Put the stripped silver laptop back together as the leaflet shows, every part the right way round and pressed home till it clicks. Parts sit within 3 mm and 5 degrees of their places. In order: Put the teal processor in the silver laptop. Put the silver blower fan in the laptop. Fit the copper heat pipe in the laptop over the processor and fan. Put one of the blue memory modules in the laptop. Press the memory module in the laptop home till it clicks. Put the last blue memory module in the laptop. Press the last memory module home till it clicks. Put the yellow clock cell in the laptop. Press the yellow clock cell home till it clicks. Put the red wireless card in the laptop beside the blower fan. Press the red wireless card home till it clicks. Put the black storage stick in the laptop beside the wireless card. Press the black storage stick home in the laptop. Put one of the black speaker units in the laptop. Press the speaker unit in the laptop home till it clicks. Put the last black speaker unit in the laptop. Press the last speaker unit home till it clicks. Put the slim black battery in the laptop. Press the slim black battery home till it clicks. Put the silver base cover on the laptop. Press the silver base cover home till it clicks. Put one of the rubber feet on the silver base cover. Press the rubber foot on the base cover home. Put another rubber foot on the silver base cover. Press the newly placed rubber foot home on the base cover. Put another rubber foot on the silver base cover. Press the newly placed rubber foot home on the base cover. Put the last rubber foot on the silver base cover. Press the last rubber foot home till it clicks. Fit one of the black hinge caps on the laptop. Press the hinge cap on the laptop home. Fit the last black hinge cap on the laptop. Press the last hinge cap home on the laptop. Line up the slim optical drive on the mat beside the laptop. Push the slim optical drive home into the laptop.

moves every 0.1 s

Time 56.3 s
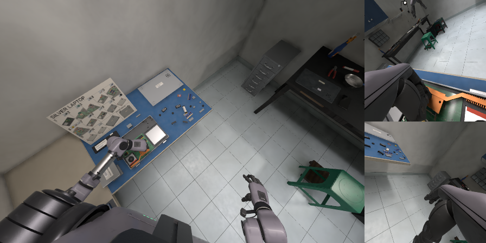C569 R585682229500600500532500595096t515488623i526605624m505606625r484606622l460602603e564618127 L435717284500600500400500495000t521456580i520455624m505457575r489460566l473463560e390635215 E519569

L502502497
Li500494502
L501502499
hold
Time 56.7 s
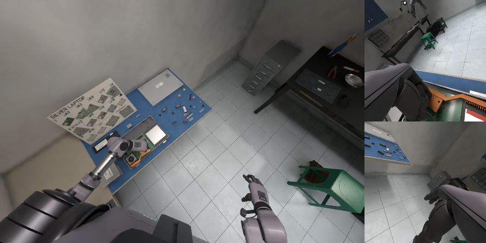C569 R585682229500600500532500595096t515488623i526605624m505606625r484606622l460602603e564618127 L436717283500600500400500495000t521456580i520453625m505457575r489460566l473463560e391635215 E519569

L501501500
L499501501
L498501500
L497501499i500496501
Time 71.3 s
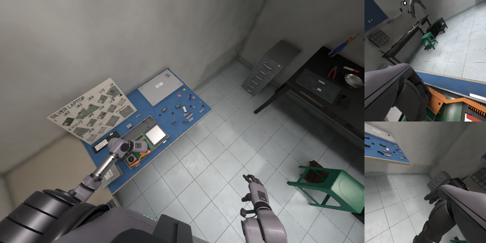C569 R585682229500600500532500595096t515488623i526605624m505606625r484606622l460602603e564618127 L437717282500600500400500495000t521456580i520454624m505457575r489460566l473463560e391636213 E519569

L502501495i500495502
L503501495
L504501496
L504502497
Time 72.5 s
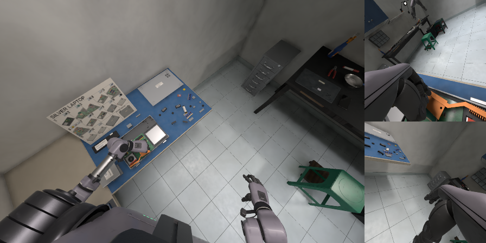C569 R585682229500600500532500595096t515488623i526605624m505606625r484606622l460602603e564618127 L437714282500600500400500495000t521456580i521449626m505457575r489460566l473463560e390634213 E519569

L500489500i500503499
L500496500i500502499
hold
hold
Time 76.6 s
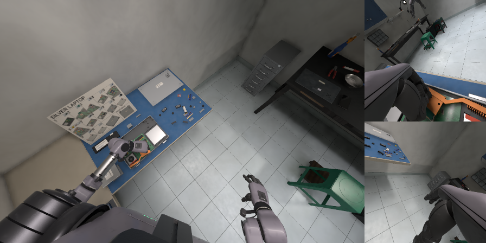C569 R585682229500600500532500595096t515488623i526605624m505606625r484606622l460602603e564618127 L437717282499600499400499495000t521456580i520455624m505457575r489460566l473463560e392636213 E519569

hold
L500497499i501493503
L500490499i501492503
L501484499
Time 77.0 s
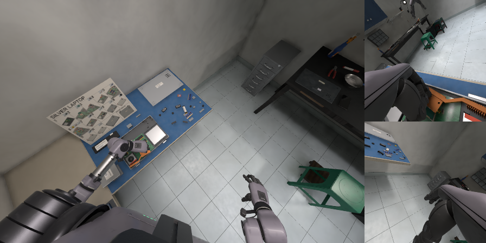C569 R585682229500600500532500595096t515488623i526605624m505606625r484606622l460602603e564618127 L436716282499600499400499495000t521456580i521450626m505457575r489460566l473463560e390635213 E519569

L501483500i500499500
L501489500i500505499
L500495500i500505498
Li500504499
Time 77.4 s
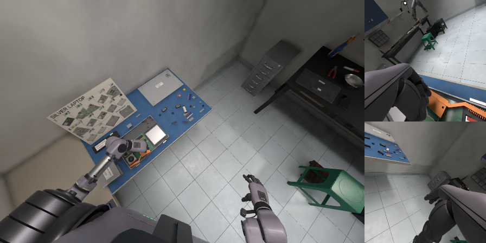C569 R585682229500600500532500595096t515488623i526605624m505606625r484606622l460602603e564618127 L437711282499600499400499495000t521456580i521451625m505457575r489460566l473463560e387633213 E519569

Li500503499
Li500501500
Lt500500508i501491503
Lt498509529i503472505
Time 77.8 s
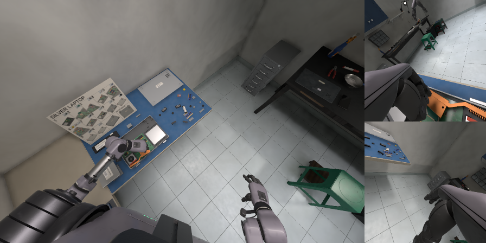C569 R585682229500600500532500595096t515488623i526605624m505606625r484606622l460602603e564618127 L437711282499600499400499495000t521456582i521451625m505457575r489460566l473463560e387633213 E519569

Lt495533542i504455502
Lt495551532i505453497
Lt496544513
Lt499526499
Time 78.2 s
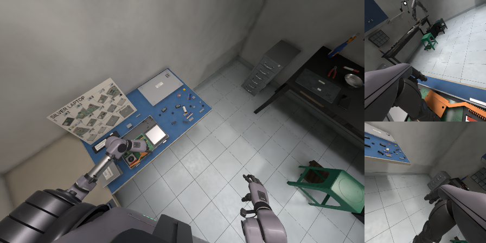C569 R585682229500600500532500595096t515488623i526605624m505606625r484606622l460602603e564618127 L437711282499600499400499495062t515506625i525401626m505457575r489460566l473463560e387633213 E519569

hold
Lt500504499
Lt500499500i500498499
L500500500501497500500t500491502i500501500
L499500500502492500500t500491501i500504499
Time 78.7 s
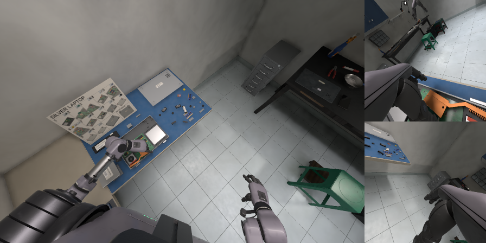C569 R585682229500600500532500595096t515488623i526605624m505606625r484606622l460602603e564618127 L437711282499600500400499494064t515508624i525402627m505457575r489460566l473463560e387632213 E519569

L499501500502488501500t500493501i500506499
L499501500503486501500t500496500
L499500501503486501500t500497500i500500499
L498500500503486501500i500502500
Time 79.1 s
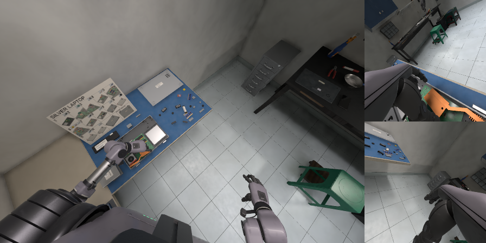C569 R585682229500600500532500595096t515488623i526605624m505606625r484606622l460602603e564618127 L436711282498600503403499478054t515501625i525408626m505457575r489460566l473463560e387631207 E519569

L499500501503486501500t500492501i500509501m500500498r500499498l500500498
L499500500503486501500t499500500i500501500m500500499r500499500l500499500
L499500501503487501500i500497500r500500501l500500501
L498501500503487501500m500500501l500500501
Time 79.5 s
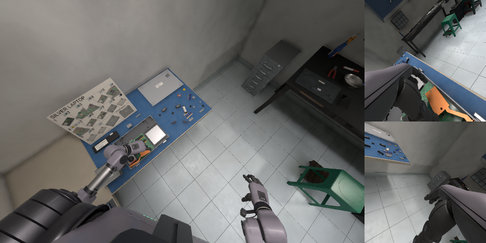C569 R585682229500600500532500595096t515488623i526605624m505606625r484606622l460602603e564618127 L435711282496600506410499457050t515498625i524410626m505457574r489460566l473462559e390631201 E519569

L499501501504486500500
L499500500504486500500
L499500500503487501500
L499500501503488501500
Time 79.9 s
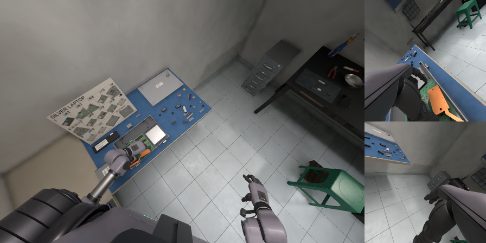C569 R585682229500600500532500595096t515488623i526605624m505606625r484606622l460602603e564618127 L435711283494599510420501440052t515500625i525408626m505457574r489460566l473462560e395631194 E519569

L499501501503491500500
hold
hold
hold
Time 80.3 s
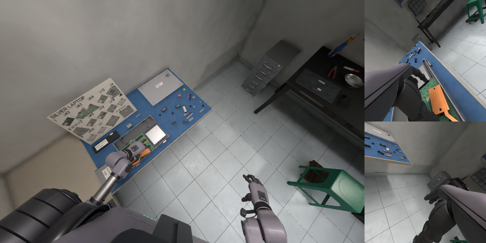C569 R585682229500600500532500595096t515488623i526605624m505606625r484606622l460602603e564618127 L434711283493599512425503434052t515500625i525408626m505457574r489460566l473462560e398632192 E519569

L501501500500500501500
L501505499500500504500
L502509499501501507500
L502512499502501507500
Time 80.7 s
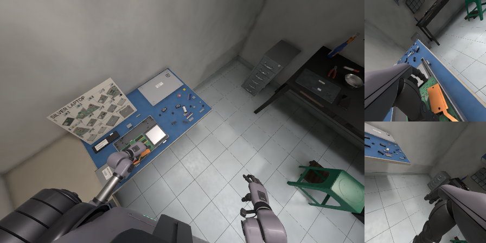C569 R585682229500600500532500595096t515488623i526605624m505606625r484606622l460602603e564618127 L434713283488599512425499434052t515500625i525408626m505457574r489460566l473462560e403634191 E519569

L501512500501501505500
L500511500501500503500
L500508500
L500505499
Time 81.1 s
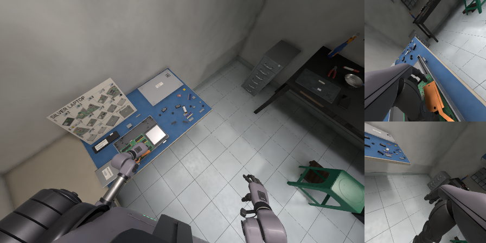C569 R585682229500600500532500595096t515488623i526605624m505606625r484606622l460602603e564618127 L435717283484598514425497434052t515500625i525408626m505457574r489460566l473462560e408636190 E519569

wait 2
Lt501498500i500502500
Lt501496500i500504500
Lt500496500
Lt500497500i500504500
Lt500496500i500504500
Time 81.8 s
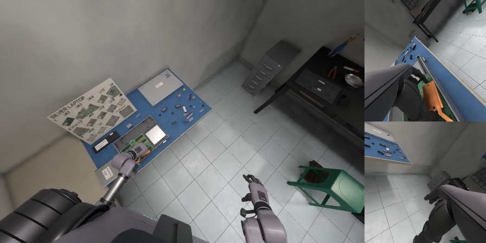C569 R585682229500600500532500595096t515488623i526605624m505606625r484606622l460602603e564618127 L435718283484598514425497434045t515495625i524412626m505457574r489460566l473462560e408636190 E519569

Li500504500
Lt500497500i500504500
Lt500497500i500504500
Lt500502500i500505500
Lt500497500
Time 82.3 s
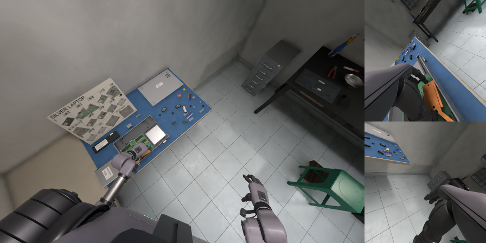C569 R585682229500600500532500595096t515488623i526605624m505606625r484606622l460602603e564618127 L435718283484598514425497435043t515493625i524415626m505457574r489460566l473462560e408636190 E519569

Lt500486499i499513499m500500497r500500497l500500498
Lt501475497i498522497
L500499500t502474497i498524496m500500497r500500497l500500497
L500497500t503473496i498527495m500500497r500500497
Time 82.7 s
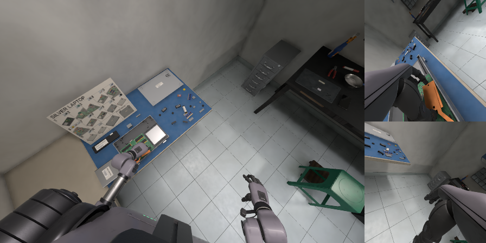C569 R585682229500600500532500595096t515488623i526605624m505606625r484606622l460602603e564618127 L435717283484598514425497434039t514491624i524417626m505456571r489460563l473462557e408636190 E519569

L499497501499500500500t503473496m500500497r500500497l500500498
Lt502483497m500500497r500500497l500500498
L499499501500500499500t502482497i499518496m500500497r500500497l500500498
L499499501500499498500
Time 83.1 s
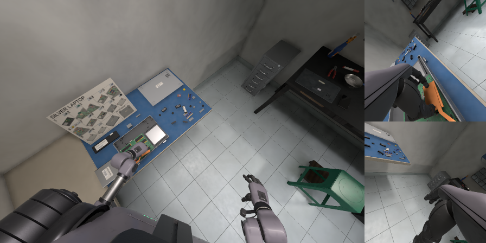C569 R585682229500600500532500595096t515488623i526605624m505606625r484606622l460602603e564618127 L434716283484598513425496434024t515481624i523427625m505456567r489460559l473462554e407636190 E519569

Lt502482496i499518495m500500497r500499498l500499498
L499500501500499499500
L499500501500499499500
L499500501499499498500m500499498r500499499l500499498
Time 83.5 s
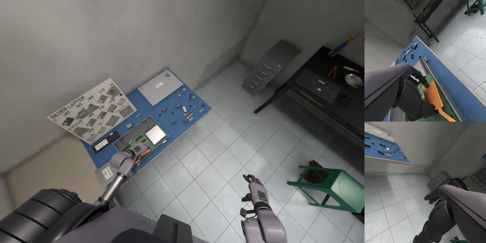C569 R585682229500600500532500595096t515488623i526605624m505606625r484606622l460602603e564618127 L434716283485598511426497433023t515480624i523427625m505456564r488459557l473461553e406635191 E519569

hold
L500500501500499498500
L499500501r500499499l500499499
L499501502500499498500
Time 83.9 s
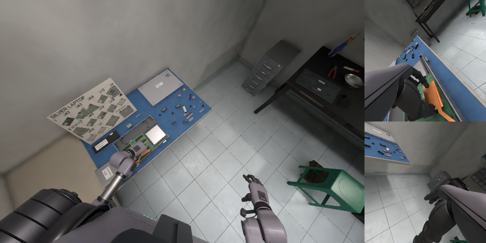C569 R585682229500600500532500595096t515488623i526605624m505606625r484606622l460602603e564618127 L434716283487599510427497432020t515478624i523430625m505455563r488458556l472460551e405635192 E519569

L499501502
L499500501500500498500
L499500501500500498500
L499501501500499498500
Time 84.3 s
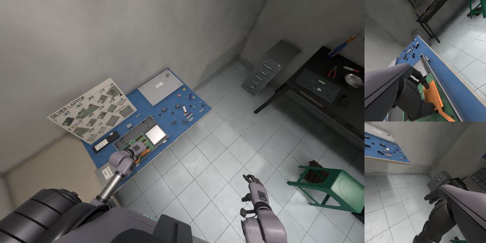C569 R585682229500600500532500595096t515488623i526605624m505606625r484606622l460602603e564618127 L433716284489599508428497431020t515478623i523430625m505455563r488457556l472460550e403635193 E519569

L499501501500499498500
hold
L499500502501500498500
L499501502500499498500
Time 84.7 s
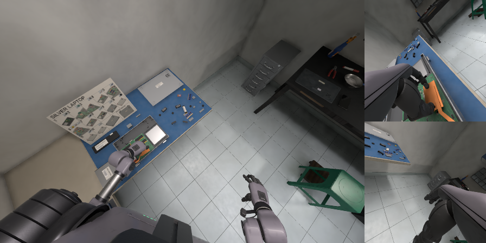C569 R585682229500600500532500595096t515488623i526605624m505606625r484606622l460602603e564618127 L433716284490599507429498430020t515478623i523430625m505455563r488457556l472460550e402635193 E519569

L499501502500499498500
hold
L500501501501500498500
L499501501501500497500
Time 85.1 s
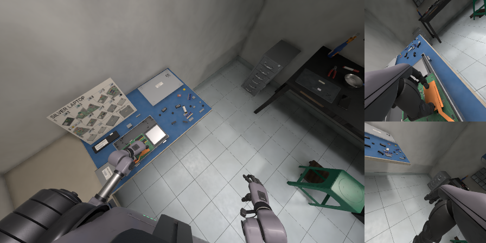C569 R585682229500600500532500595096t515488623i526605624m505606625r484606622l460602603e564618127 L433716284491599505430498429020t515478624i523430625m505455563r488457556l472460550e402635194 E519569

L499501502501499497500
L499501502
L500501501500500498500
L499500501500500498500t501486496i499512497
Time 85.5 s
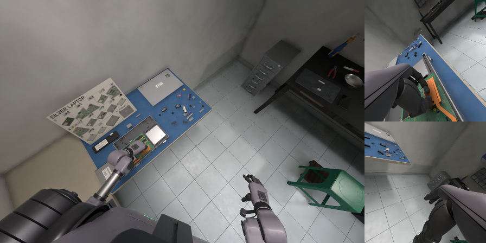C569 R585682229500600500532500595096t515488623i526605624m505606625r484606622l460602603e564618127 L433716285494600505431499428000t517463620i521445620m505455563r488457556l472460550e400634195 E519569

L499500501500499498500t500488497
L499500500499499498500t498512505i501486506m500501511r500503510l501503509
L500500500499499499500t498511505i501488506
Lt499505504i501494504
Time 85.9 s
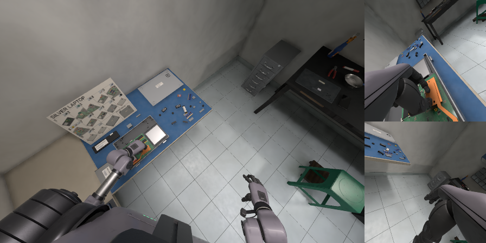C569 R585682229500600500532500595096t515488623i526605624m505606625r484606622l460602603e564618127 L432716285496600504432500427002t515467623i521442624m505457572r489460564l473463557e399634196 E519569

Lt500497501i500499502
L500501500t500493500i500501501
Lt500497500i500502501
L500501499i500503501
